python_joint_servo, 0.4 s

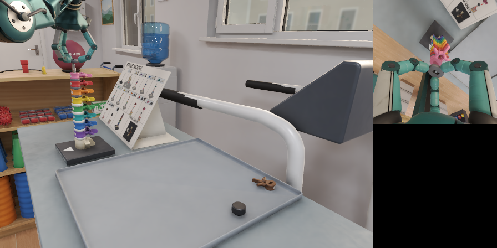R joints -41 45 81 35 -102 133, 444 394 1154, 0 0 -100, 22 -98 0, 28, tips 0 -22 136, 19 11 136, -19 11 136. Torso joints 842. Base. Camera 272 -439 1231, 55 77 -31, 82 -57 4
arm.servo_j([-0.709, 0.785, 1.413, 0.619, -1.773, 2.317])
arm.gripper.move(0.028)
arm.move_thumb(0.000, -0.022, 0.136)
arm.move_index(0.019, 0.011, 0.136)
arm.move_middle(-0.019, 0.011, 0.136)
torso.move(0.842)
base.move(0.000, 0.000, 0.000)

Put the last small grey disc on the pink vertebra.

arm.servo_j([-0.709, 0.776, 1.406, 0.617, -1.761, 2.308])
arm.gripper.move(0.025)
arm.move_thumb(0.000, -0.022, 0.135)
arm.move_index(0.018, 0.009, 0.135)
arm.move_middle(-0.018, 0.009, 0.135)
